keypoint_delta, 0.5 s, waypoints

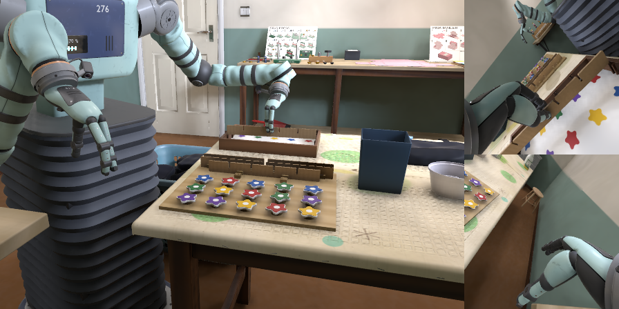R -218 193 545, 0 100 0, 77 0 -64, 81, tips 13 -10 103, 18 89 104, 3 89 105. L 118 302 1125, -4 98 -18, 27 19 94, 0, tips 13 -35 104, 18 -44 105, 5 -44 105. Base. Camera 364, 0 32 95, 100 0 0

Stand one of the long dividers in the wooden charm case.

R500500500500500500500500500 L499503501503499499502499499t506466478i497524486m499513492 B500500500
